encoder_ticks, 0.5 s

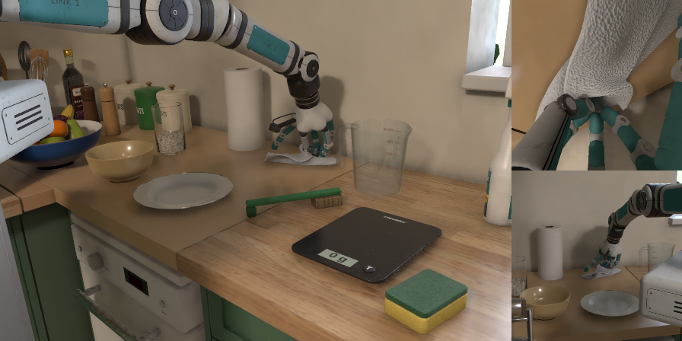R joints 44 88 26 8 43 -10, 684 -560 30, 34 -20 -92, 72 -58 39, 7, tips 0 -10 146, 112 -36 129, 7 10 147, -8 10 147, -16 -5 147. Torso joints 863. Camera -507 -408 390, 95 1 -32, -1 -100 -5
2543,3050,2345,2136,2539,1933,7,0,-10,146,112,-36,129,7,10,147,-8,10,147,-16,-5,147,863

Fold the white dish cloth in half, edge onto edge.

2544,3063,2331,2138,2536,1931,7,0,-10,147,112,-36,129,7,10,147,-7,9,147,-16,-5,147,863
